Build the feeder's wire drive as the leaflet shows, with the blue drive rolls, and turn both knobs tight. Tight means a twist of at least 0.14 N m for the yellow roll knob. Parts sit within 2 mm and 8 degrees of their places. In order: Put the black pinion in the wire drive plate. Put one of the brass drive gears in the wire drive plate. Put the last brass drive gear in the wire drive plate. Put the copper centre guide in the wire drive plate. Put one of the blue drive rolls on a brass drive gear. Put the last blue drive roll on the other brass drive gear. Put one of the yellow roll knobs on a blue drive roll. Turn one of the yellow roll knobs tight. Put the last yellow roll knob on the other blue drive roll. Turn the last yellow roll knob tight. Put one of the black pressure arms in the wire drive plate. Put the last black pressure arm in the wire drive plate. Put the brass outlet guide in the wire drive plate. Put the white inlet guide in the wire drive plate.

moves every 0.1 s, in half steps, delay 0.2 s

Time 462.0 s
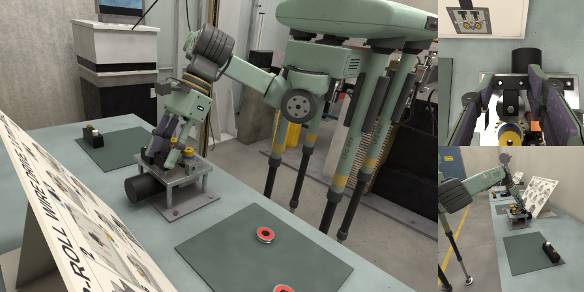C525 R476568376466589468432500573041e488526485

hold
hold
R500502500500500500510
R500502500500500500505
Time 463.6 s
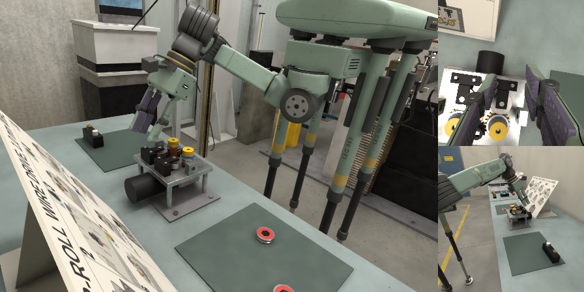C525 R463558389460588476423482561032e492523491

R420502577523474516500
R420504574520474513500
R421506573518474512500
R422510576518472509500
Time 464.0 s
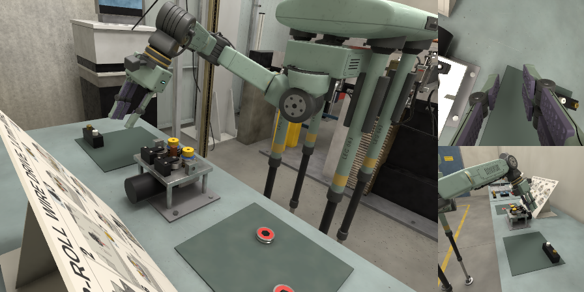C525 R445558405454587483416464541030e497524500

R419510576517472508500
R420510574515472507500
R422514576516472505500
R422514576520472501500
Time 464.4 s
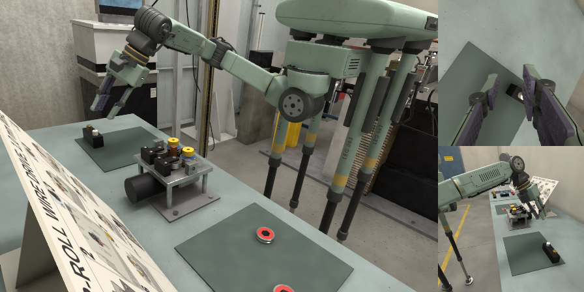C525 R428560422452586484413455517030e500529508

R428516568524476496500
R447518550526482487500
R468516531526490480500
R482514519527496476500
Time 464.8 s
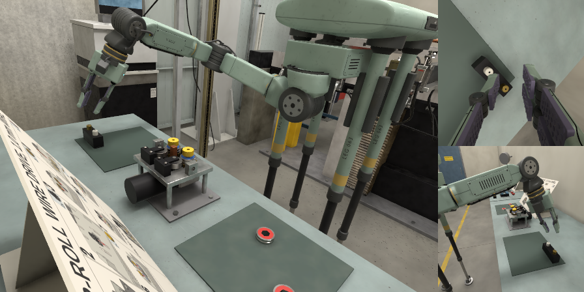C525 R412564438457590488410456493030e500532508

R488512516527498476500
R490514513528500474500
R490514513528500474500
R491518511527500476500
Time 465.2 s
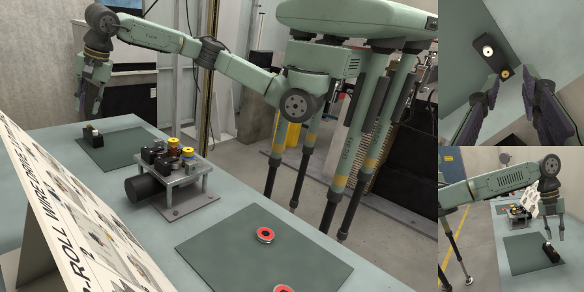C525 R407567443475597505404476483030e493528496

R491522511525498479500
R494530508517498485500
R498534503509500492500
R499524502
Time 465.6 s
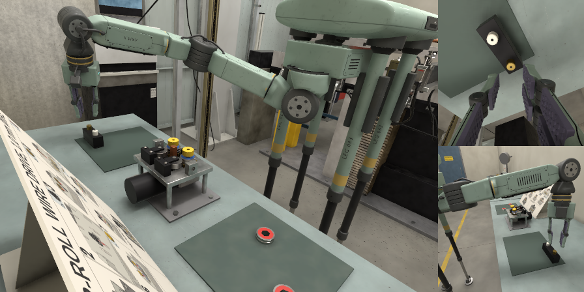C525 R405572445492597523402497479030e486528480

hold
hold
hold
R500516500
R499534502502500501492
